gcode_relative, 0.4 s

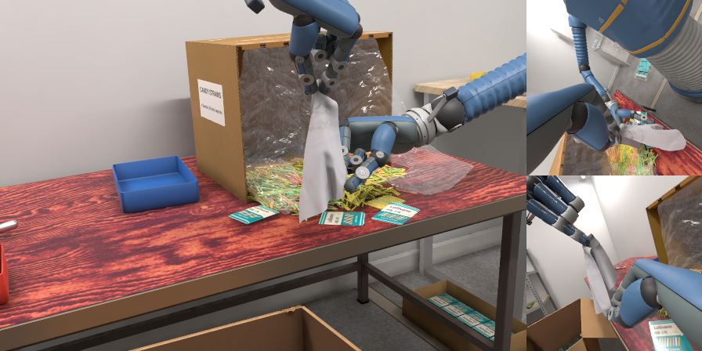R 513 280 130, -43 71 -55, 72 64 26, 0, tips 26 58 199, 31 82 200, 11 72 101, -19 69 90. L 511 334 336, 48 -14 -86, 28 96 0, 0, tips 27 -60 199, 31 -86 201, 11 -71 104, -19 -68 92. Camera -400 870 473, 87 -39 -29, -42 -90 -6

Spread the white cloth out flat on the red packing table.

T1 G91 G1 X-8.8 Y6.9 Z8.0 A-2.0 B-2.9 C-2.7 S0.0
T2 G91 G1 X-8.7 Y23.4 Z-5.3 A-3.8 B1.4 C8.8 S0.0
